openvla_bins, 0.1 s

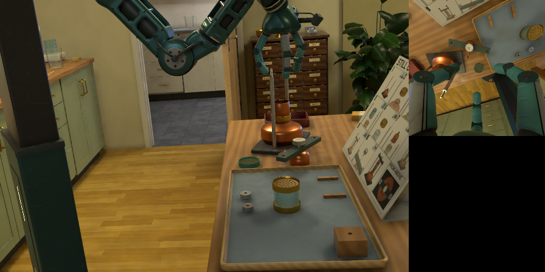R 198 -170 1188, 9 95 31, -85 23 -47, 75, tips 0 -46 153, 40 23 152, -40 23 152. Base. Camera 484, -9 -95 -30

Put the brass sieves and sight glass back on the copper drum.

126 140 115 128 130 128 131 128 128 128 128 128 128 128 128 128 128 128 128
